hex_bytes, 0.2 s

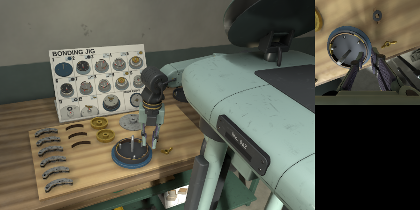R 24 646 807, 0 100 0, 100 0 2, 20. Base. Camera 726, 4 52 85, 100 -8 0

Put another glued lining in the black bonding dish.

8698137FC7FB7F663DD49800800800
